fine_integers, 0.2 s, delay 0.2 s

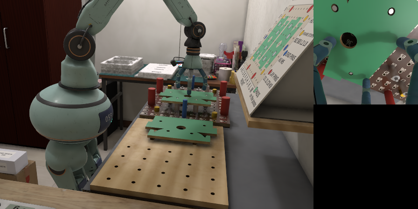R 426 178 977, 0 -4 -100, 1 100 -4, 118, tips 0 -67 147, 58 35 147, -58 35 146. Base. Camera 500 -1054 1311, -17 93 -32, 98 19 3
42595,17836,97658,158,31377,-593,11836,0,-6653,14725,5763,3499,14657,-5780,3504,14638,0,0,0

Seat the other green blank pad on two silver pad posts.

44429,8369,98901,148,31396,-394,11601,0,-6648,14679,5662,3408,14652,-5679,3364,14632,2,-1,0
